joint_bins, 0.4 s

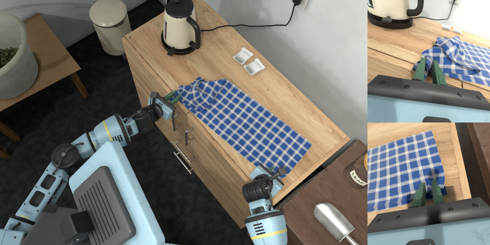R joints 108 100 -64 119 56 -69 -117, 491 -601 530, 56 -43 -70, -61 -79 0, 17. L joints 126 -10 -93 47 34 -27 -120, 778 -186 528, 79 -53 -31, -56 -83 0, 18. Torso joints 205. Camera 121 -319 1767, 39 6 -92, 12 -99 -2

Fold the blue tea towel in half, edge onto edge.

128 128 128 127 128 128 126 25 128 128 128 129 127 126 129 25 128
